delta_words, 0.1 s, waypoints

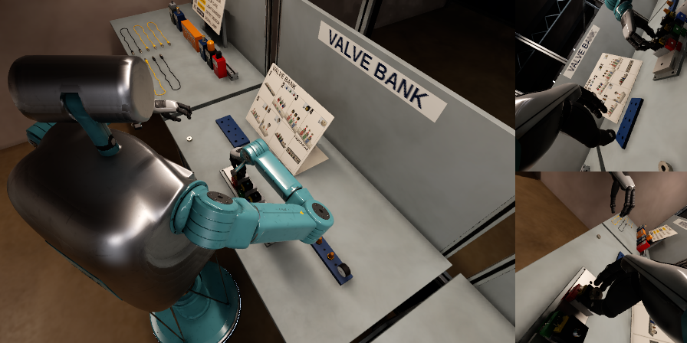R -67 870 678, 1 100 0, -50 1 87, 27, tips 14 25 124, 24 68 125, 7 67 125. L -307 804 903, 41 84 35, -90 44 0, 35, tips 15 -22 124, 24 -71 125, 7 -72 126. Base. Camera 977, 0 79 61, 100 0 0

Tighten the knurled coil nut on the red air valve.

R right 1 up 1 ccw 36 close 23t500508500i500491500m500496500 L right 0 tipaway 0t500500500i500500500 B500500500
